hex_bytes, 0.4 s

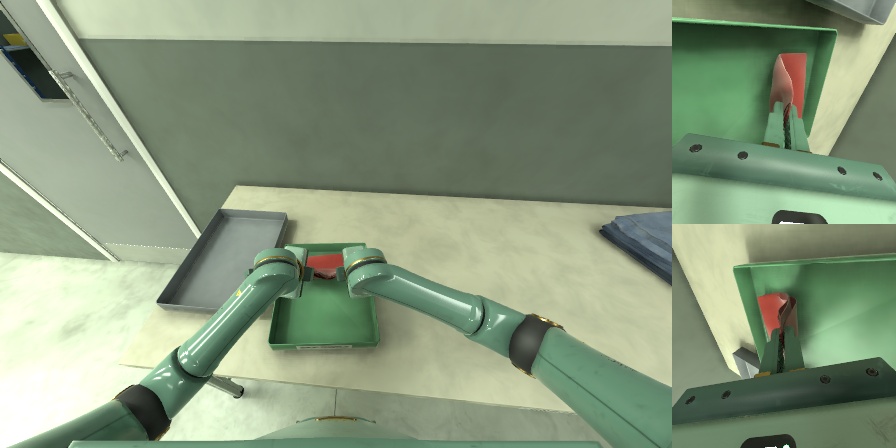R 37 525 334, -10 83 55, 15 55 -82, 4. L -89 526 334, 9 83 54, 14 -55 82, 4. Base. Head 0 46. Camera 1450, 0 72 70, 100 0 0

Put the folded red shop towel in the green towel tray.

7D59177EF7D37F480AFB17D96D57EC8137FD7FEFB9800800800800800
